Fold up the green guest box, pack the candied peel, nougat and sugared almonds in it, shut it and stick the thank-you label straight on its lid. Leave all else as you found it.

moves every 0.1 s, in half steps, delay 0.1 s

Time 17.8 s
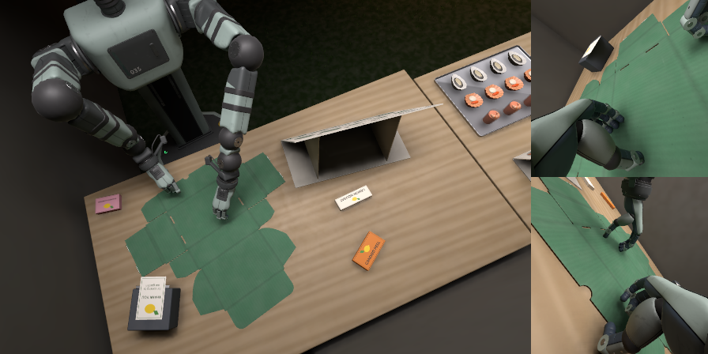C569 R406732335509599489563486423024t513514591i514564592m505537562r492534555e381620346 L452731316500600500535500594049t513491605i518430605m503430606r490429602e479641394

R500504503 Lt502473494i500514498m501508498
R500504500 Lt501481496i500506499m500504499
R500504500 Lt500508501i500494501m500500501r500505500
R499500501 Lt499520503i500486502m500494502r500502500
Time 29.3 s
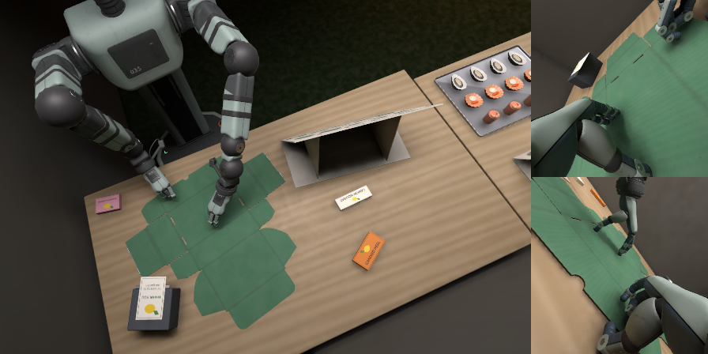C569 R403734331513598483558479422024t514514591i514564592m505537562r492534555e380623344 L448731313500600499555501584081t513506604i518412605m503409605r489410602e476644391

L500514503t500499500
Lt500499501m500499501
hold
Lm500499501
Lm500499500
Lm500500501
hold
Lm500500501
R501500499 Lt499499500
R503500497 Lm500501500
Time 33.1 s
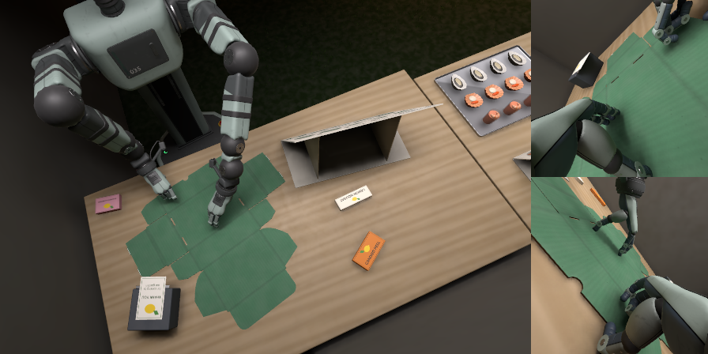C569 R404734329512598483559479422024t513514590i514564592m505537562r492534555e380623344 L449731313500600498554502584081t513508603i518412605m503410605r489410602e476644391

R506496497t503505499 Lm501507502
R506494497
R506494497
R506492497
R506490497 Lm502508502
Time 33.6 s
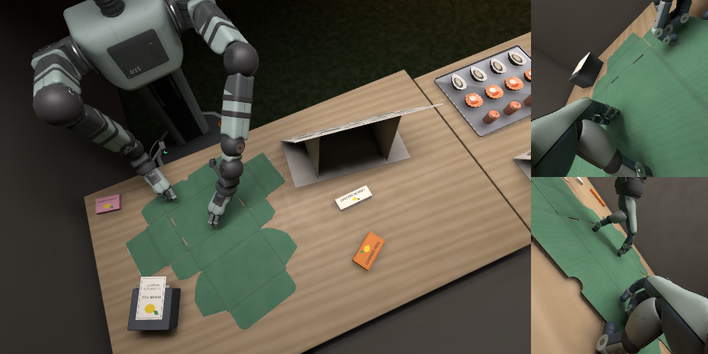C569 R404733329512598483559479422024t514514590i514564592m505537562r492534555e380622345 L449731313500600498554502584081t513508603i518412605m503410605r489410602e476644391

R506490497
R506488497t503506499
R506486497
R507484496 Lm502508503
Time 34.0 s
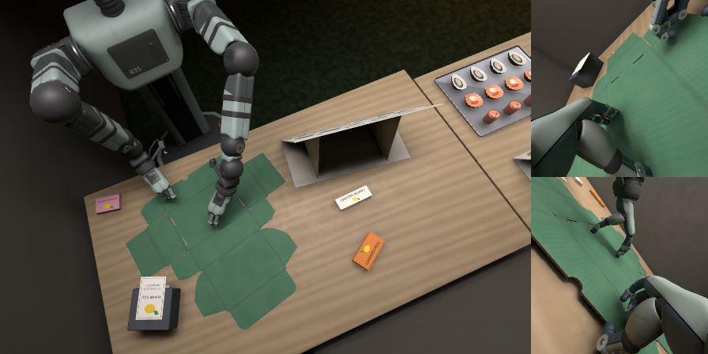C569 R404732329512598483559479422024t514514591i513564592m505537562r492534555e380620345 L449731313500600498554502584081t513508603i518412605m503410605r489410602e476644391

R505484494
R505484494
R505484494t503506498
R507484496
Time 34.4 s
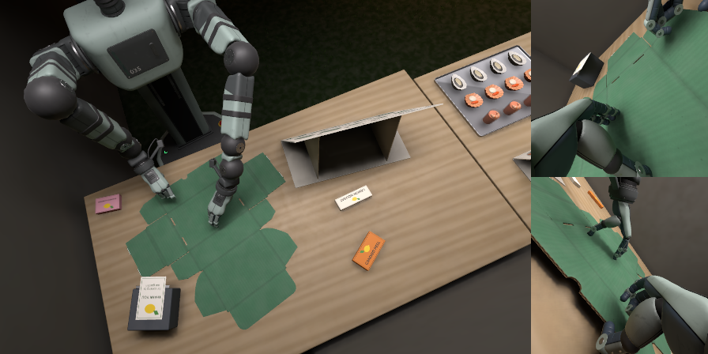C569 R405728329512598483559479422024t515514591i514564592m505537562r492534555e379618346 L449731313499600497554502584081t513508603i518412605m503410606r489410602e476644391

Lm502508501
R506494497t502506498
hold
hold
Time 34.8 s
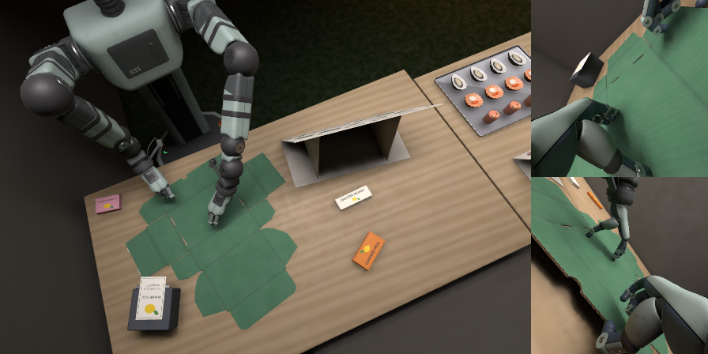C569 R405727328512598483559479422023t515515590i514564592m505537562r492534555e378616347 L449731313500600498554502584081t513508603i518412605m503410605r489410602e476644391

hold
hold
Rt501505499
hold
Lt501498500
hold
Rt501505499
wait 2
Rt500505498
hold
R504492496503500503500
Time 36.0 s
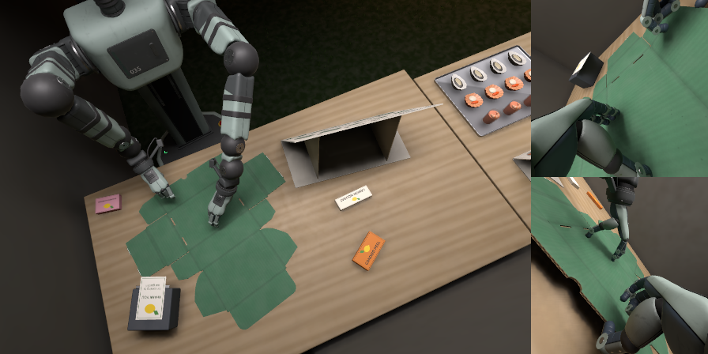C569 R405727328513598483559479422024t515514591i514564592m505537562r492534555e378616347 L449731313500600498554502584081t513508602i518412605m504410605r489410602e476644391

R507488493506502505500 Lm501509501
R508486491509502505500
R510484490510500507500t501504499
R511482485512500508500t501503499 Lt500499501
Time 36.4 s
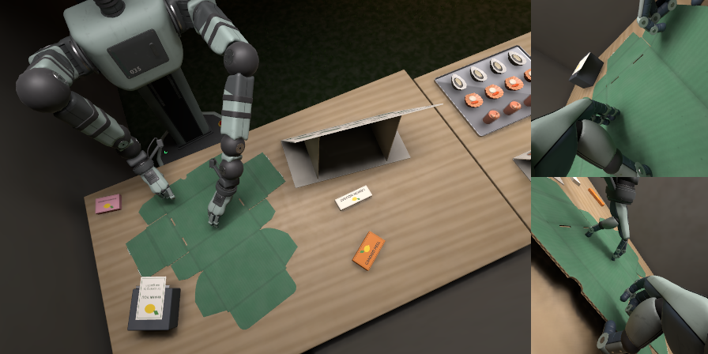C569 R405726328510599486559483421023t514515590i514564592m505537562r492534555e377613348 L449731313500600498554502584081t513508602i518412605m503410605r489410602e476644391

R512480484512500508500
R514480485513500509500 Lm502509502
R515482487513500509500
R514484485512500508500
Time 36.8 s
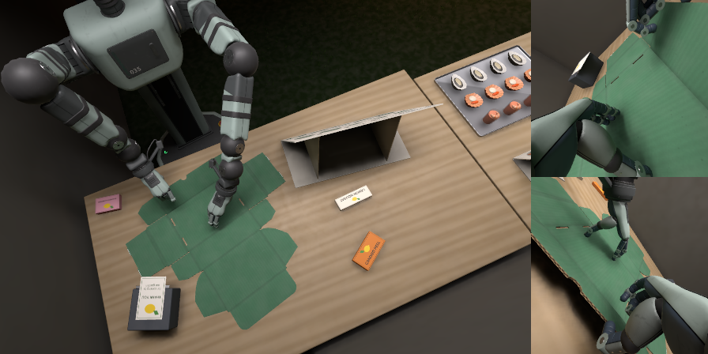C569 R407723326503600496560495420023t515515591i514564592m505537562r492534555e374608350 L448731312500600498554502584081t513508603i518412605m503411605r489410602e476644391

R514484485510502507500 Lt500498500
R510488490506502505500
R507494496503500503500 L500518511
Lt500499500
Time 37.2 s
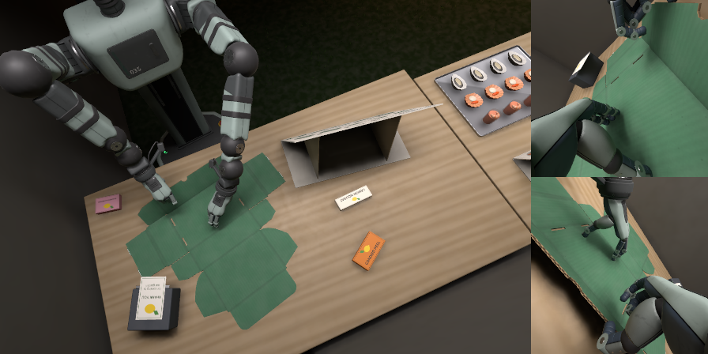C569 R408720323497600503559504419023t514515590i514564592m505537562r492534555e373605352 L449731313500600498554502584081t513507603i518412605m503410605r489410602e476644391

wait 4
Rt501503499 Lm503509502
hold
hold
R503498500 L499518510
hold
Rt501502499 Lt500499500
hold
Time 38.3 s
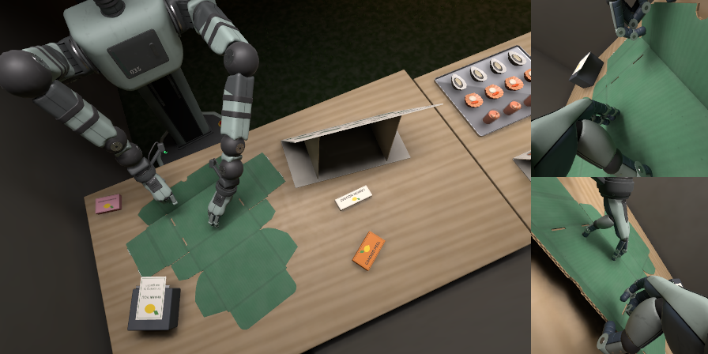C569 R408720323497600504559505420023t514515590i514564592m505537562r492534555e373605352 L449731313500600498554502584081t513507603i518412605m503410605r489410602e476644391

R501500501
R499504507497500497500 Lm502509503
R495508511496500496500
R492514514494500495500t501502499
R491520516493500496500 Lm502509502
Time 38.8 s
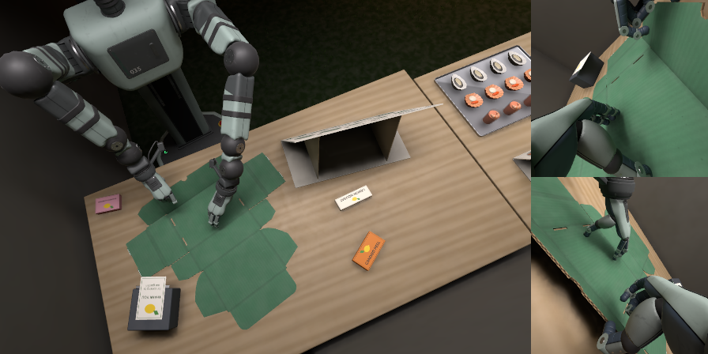C569 R408721324498600503560503420023t514515590i514564592m505537562r492534555e373606351 L449731313500600497554502584081t513507603i518412605m503410605r489410602e476644391

R491524516494500497500t501501499
R491526516497500497500
R491528513497500497500
R493526510497500497500t501500500 Lm502509501
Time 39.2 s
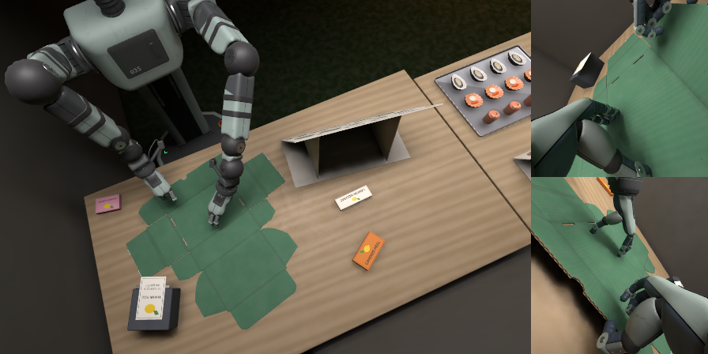C569 R406725327501600499560498420022t515516590i514564592m505537562r492534555e375610349 L449731313499600497554503584081t513507603i518412605m503410606r489410602e476644391

R496514504 L499518510
R499504501
Rt500499501
hold
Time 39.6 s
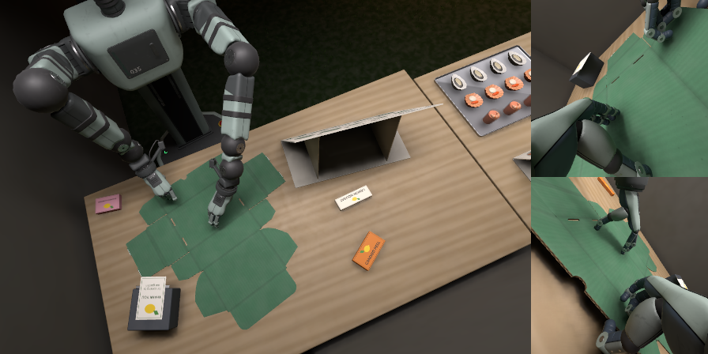C569 R405729329502600497560496420023t515515590i514564592m505537562r492534555e376613348 L449731312499600498554502584081t513507603i518412605m503410605r489410602e476644391

hold
Rt499499501
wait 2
Rt499500500
hold
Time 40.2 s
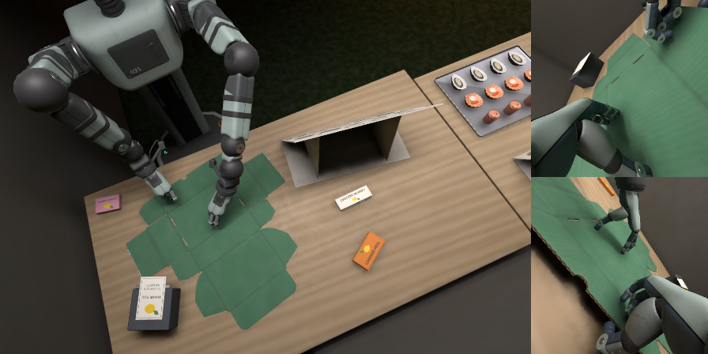C569 R405729329502600497560496420024t515514591i514564592m505537562r492534555e377613348 L449731312499600498554502584081t513507603i518412605m503410605r489410602e476644391

hold
Rt499500500
hold
hold
hold
hold
Lm502508501
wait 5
R499502501499500499500 Lt499499500
R499506501490500493500
R499512501483498486500 Lm502509502
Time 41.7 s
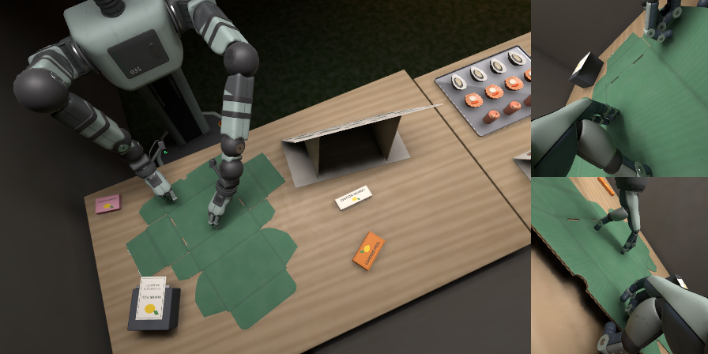C569 R405729329503600497560496420024t513514591i514564592m505537562r492534555e377613348 L449731312500600498554502584081t513507603i518412605m503410605r489410602e476644391

R504510496481498485500
R508504488484500488500
R509494487490500493500
R508484488
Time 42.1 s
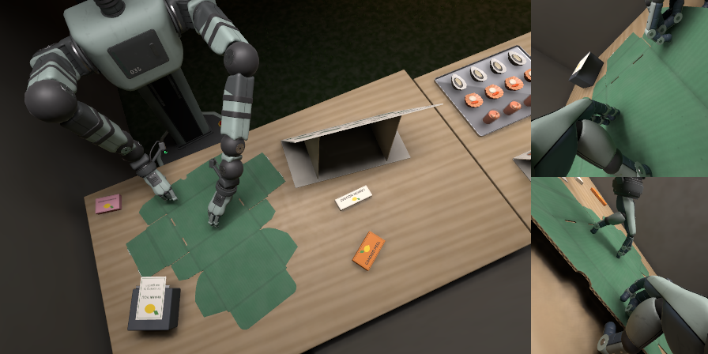C569 R406731328511598486559482422024t513514591i514564592m505537562r492534556e378619345 L449731313500600498554502584081t513507603i518412605m503410605r489410602e476644391

R508472488
R511466485 Lm501509503
R514466483503500503500
R518468478507500504500
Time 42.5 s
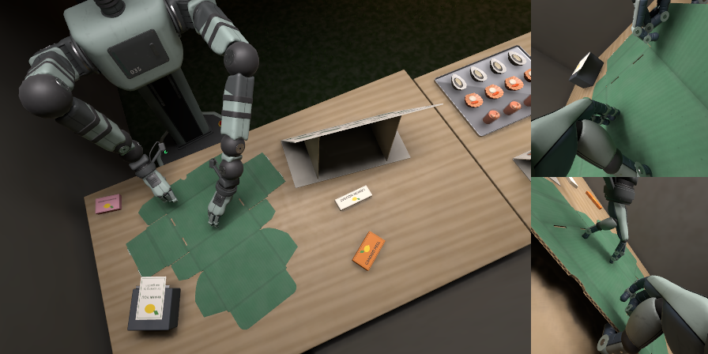C569 R408726324513598483559479422024t513514591i514564592m505537562r492534556e377615347 L449731313500600498554502584081t513507603i518412605m503410605r489410602e476644391

R520470472509500505500t500501499
R522472468507500504500t500502499
R524478465506500505500 Lm502508501
R527484462507500507500 Lt500499500
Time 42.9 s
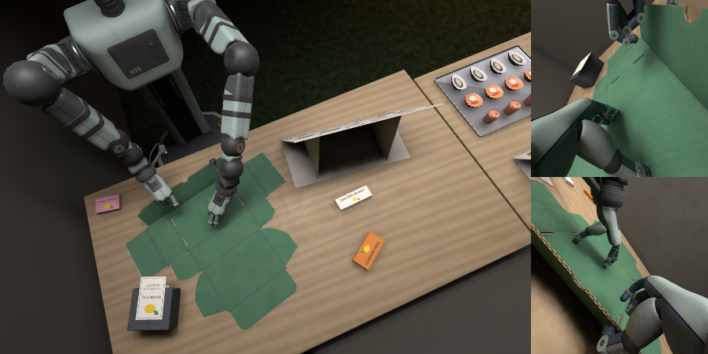C569 R411720319509599488560485421025t514513591i514564592m505537562r492534556e374609349 L449731313499600497554502584081t513507603i518412605m503411606r489410602e476644391

R528490464507500507500t500503498
R526496467507500504500
R522502471507500504500
R517504473504500504500 Lt501499501
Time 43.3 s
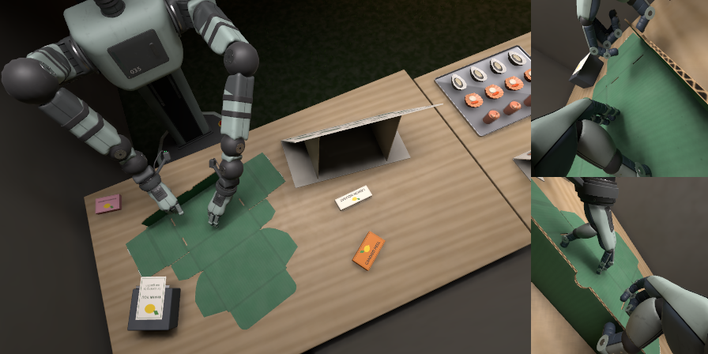C569 R417719313505600493560492421024t514514591i514564592m505537562r492534556e374609350 L449731313499600498554502584081t513507603i518412605m503410605r489410602e476644391

R515504478t500503499
R511504483
R507502490 Lt501499500
hold
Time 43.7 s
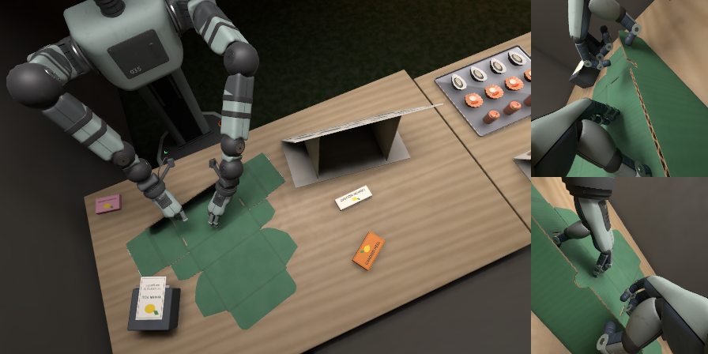C569 R420719308503600496561494421024t514514590i514564592m505537562r492534556e375611349 L449731313500600498554502584081t513507603i518412605m503411605r489410602e476644391

hold
hold
Rt499503499
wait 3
Lm502507501
hold
hold
Rt499503499
